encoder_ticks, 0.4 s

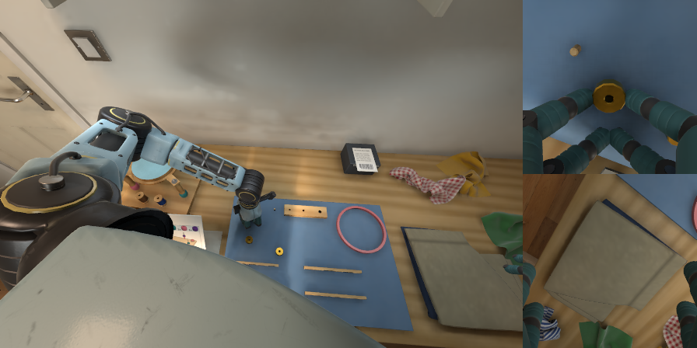R joints 86 94 -88 113 90 -88 -41, 378 -440 282, 0 0 -100, 50 87 1, 112, tips 19 -66 131, 19 66 131, -19 66 131, -19 -66 131. L joints 58 51 -106 114 55 -68 127, 306 192 33, -8 5 -100, -59 -80 0, 22, tips 18 18 130, 19 -20 131, -19 -6 130, -19 6 130. Torso joints 802. Base. Head 29 57. Camera 114 32 708, 47 26 -84, 48 -88 0
3031,3121,1051,3335,3070,1043,1577,112,19,-66,131,19,66,131,-19,66,131,-19,-66,131,2709,2628,846,3344,2678,1272,3493,22,18,18,130,19,-20,131,-19,-6,130,-19,6,130,802,0,0,2048,2374,2700

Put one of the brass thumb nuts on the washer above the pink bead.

3031,3121,1050,3334,3070,1043,1577,112,19,-66,131,19,66,131,-19,66,131,-19,-66,131,2723,2645,857,3379,2690,1248,3496,7,18,14,129,19,-13,129,-19,0,128,-19,0,128,802,0,0,2048,2374,2699
